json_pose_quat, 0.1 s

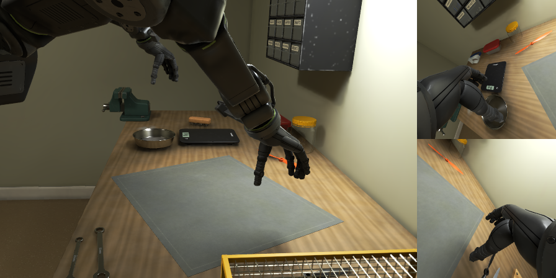R 392 -515 141, 1 0 -100, 94 -35 2, 77, tips 13 -6 104, 18 83 106, 3 85 105, -10 85 102, -24 84 88. L 565 -17 256, 0 0 -100, -100 3 0, 77, tips 13 6 104, 18 -83 106, 3 -84 105, -10 -85 102, -24 -84 88. Camera -202 -827 426, 74 60 -31, 64 -77 3
{"right": {"position": [0.392, -0.515, 0.141], "rotation": [0.006, 0.820, 0.572, 0.005], "gripper": 0.077, "thumb": [0.013, -0.006, 0.104], "index": [0.018, 0.083, 0.106], "middle": [0.003, 0.085, 0.105], "ring": [-0.010, 0.085, 0.102], "little": [-0.024, 0.084, 0.088]}, "left": {"position": [0.565, -0.017, 0.256], "rotation": [0.000, -0.696, 0.718, 0.002], "gripper": 0.077, "thumb": [0.013, 0.006, 0.104], "index": [0.018, -0.083, 0.106], "middle": [0.003, -0.084, 0.105], "ring": [-0.010, -0.085, 0.102], "little": [-0.024, -0.084, 0.088]}}

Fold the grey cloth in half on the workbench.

{"right": {"position": [0.393, -0.515, 0.117], "gripper": 0.057, "thumb": [0.013, 0.006, 0.104], "index": [0.018, 0.072, 0.105], "middle": [0.003, 0.072, 0.105], "ring": [-0.010, 0.072, 0.102], "little": [-0.023, 0.078, 0.091]}, "left": {"position": [0.558, -0.047, 0.204], "rotation": [0.003, -0.666, 0.746, -0.002], "gripper": 0.057, "thumb": [0.013, -0.006, 0.104], "index": [0.018, -0.072, 0.105], "middle": [0.003, -0.072, 0.105], "ring": [-0.010, -0.073, 0.102], "little": [-0.024, -0.078, 0.091]}}
